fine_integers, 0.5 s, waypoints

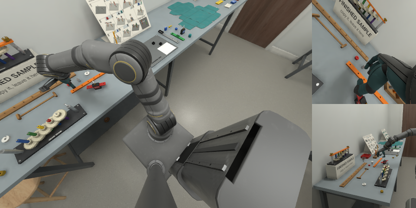R 540 179 103, 1 0 -100, 100 1 1, 20, tips 13 16 90, 14 61 91, 5 37 62. Base. Camera -17 114 551, 31 -32 -90, -72 -69 0
54019,17934,10314,22083,22207,164,2040,1322,1580,9025,1385,6091,9075,516,3668,6194,0,0,0

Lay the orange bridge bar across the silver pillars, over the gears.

59325,7184,5472,22439,21749,275,1948,1327,1673,9058,1385,6191,9175,516,3668,6294,1,0,0
